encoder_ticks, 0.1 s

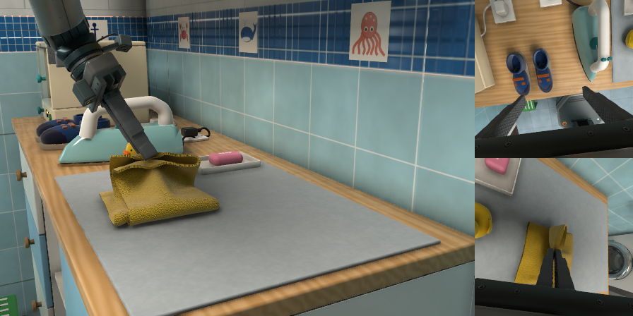R joints 103 32 -122 110 -117 85 79, 657 -271 88, 39 -43 -81, -2 -89 46, 5. L joints 97 43 -84 104 97 -99 62, 591 232 221, 0 0 -100, 0 -100 0, 128. Torso joints 692. Camera 421 -1081 287, 44 86 -25, 89 -45 -1
3221,2410,662,3304,712,3015,2943,5,3151,2537,1089,3229,3157,922,2750,128,692

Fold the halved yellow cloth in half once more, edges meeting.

3186,2343,655,3275,698,3045,2977,0,3151,2537,1089,3229,3157,922,2750,128,692
